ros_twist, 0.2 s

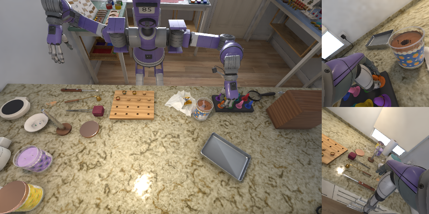R 297 -437 207, 0 0 -100, 99 -12 0, 96, tips 15 -12 123, 21 106 124, 4 106 125, -13 107 122. L 535 417 56, 0 0 -100, -99 -13 0, 15, tips 15 -31 124, 24 -60 125, 7 -61 125, -10 -43 56. Base. Camera 1003 16 694, -57 6 -82, 5 100 4

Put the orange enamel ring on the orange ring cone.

right_twist: {linear: {x: 0.000, y: 0.000, z: 0.000}, angular: {x: 0.00, y: 0.00, z: 0.00}}
right_gripper: {position: 0.096}
right_thumb: {thumb_x: 0.000, thumb_y: 0.000, thumb_z: 0.000}
right_index: {index_x: 0.000, index_y: 0.000, index_z: 0.000}
right_middle: {middle_x: 0.000, middle_y: 0.000, middle_z: 0.000}
right_ring: {ring_x: 0.000, ring_y: 0.000, ring_z: 0.000}
left_twist: {linear: {x: 0.000, y: 0.000, z: -0.013}, angular: {x: 0.00, y: 0.00, z: 0.00}}
left_gripper: {position: 0.001}
left_thumb: {thumb_x: 0.001, thumb_y: 0.026, thumb_z: 0.008}
left_index: {index_x: 0.003, index_y: -0.011, index_z: 0.002}
left_middle: {middle_x: 0.000, middle_y: -0.005, middle_z: 0.003}
left_ring: {ring_x: 0.000, ring_y: 0.000, ring_z: 0.000}
cmd_vel: {linear: {x: 0.000, y: 0.000}, angular: {z: 0.00}}
